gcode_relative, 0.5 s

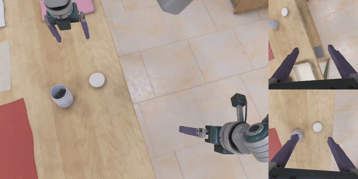R 285 -267 302, -2 -1 -100, -59 80 0, 80. L 375 207 308, -11 -38 -92, -47 84 -28, 80. Camera 577 110 968, -32 -16 -93, -47 88 1

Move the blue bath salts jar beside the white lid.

T1 G91 G1 X55.8 Y-10.6 Z12.6 A-0.8 B1.0 C39.9 S80.0
T2 G91 G1 X-18.8 Y-95.7 Z-11.8 A-18.7 B17.5 C26.4 S80.0
